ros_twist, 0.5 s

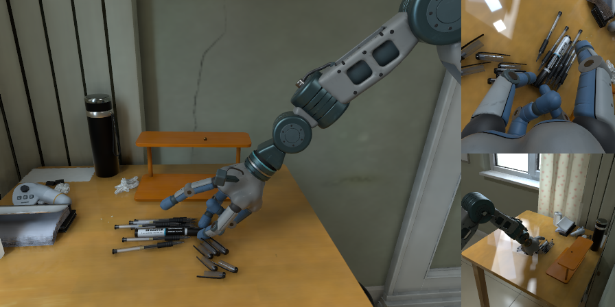R 693 280 22, 45 40 -80, 67 -74 -1, 15, tips 0 -18 160, 93 0 158, 0 16 158, 24 0 99. Camera 316 686 422, 57 -72 -39, -78 -63 3

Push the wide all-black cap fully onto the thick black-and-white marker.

twist: {linear: {x: 0.003, y: 0.004, z: -0.003}, angular: {x: 0.00, y: 0.01, z: 0.00}}
gripper: {position: 0.000}
thumb: {thumb_x: 0.000, thumb_y: 0.017, thumb_z: -0.006}
index: {index_x: 0.000, index_y: 0.000, index_z: 0.000}
middle: {middle_x: 0.000, middle_y: -0.020, middle_z: -0.007}
ring: {ring_x: 0.000, ring_y: 0.000, ring_z: 0.000}
